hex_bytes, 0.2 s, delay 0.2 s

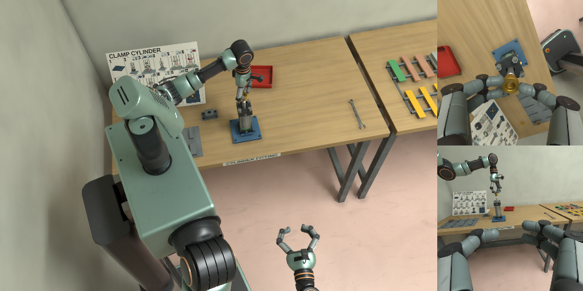R 144 1235 469, -5 3 100, 100 0 5, 34, tips 0 -26 129, 12 25 131, -12 25 131. L -5 1219 1032, 0 100 0, -36 0 -93, 21, tips 0 21 129, 12 -17 130, -12 -18 131. Base. Camera 2317, -7 84 54, 100 9 0

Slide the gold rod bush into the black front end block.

800800800800800800BAA8008008008008008008008008007FB805802800800800F26800800800800800800800800800800800800
